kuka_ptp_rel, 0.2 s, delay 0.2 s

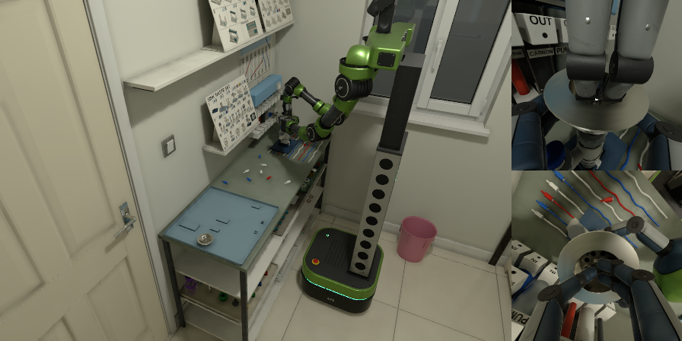R joints 7 16 102 -23 -84 -146, 590 -324 1029, 0 1 -100, -71 70 0, 0, tips 0 -9 145, 12 9 145, -12 8 146. L joints -39 27 51 85 -51 4, 585 -323 998, 62 -74 -26, -76 -65 0, 67, tips 0 42 145, 12 -44 147, -12 -41 147. Torso joints 737. Base. Camera -169 1647 1980, 37 -74 -56, -89 -45 0

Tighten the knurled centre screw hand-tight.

R: PTP_REL {A1 -0.02, A2 0.00, A3 0.67, A4 0.01, A5 -0.62, A6 -0.25}
R: GRIP(9.0)
R: SET_middle({middle_x 0.0, middle_y 1.3, middle_z 0.5})
L: GRIP(52.3)
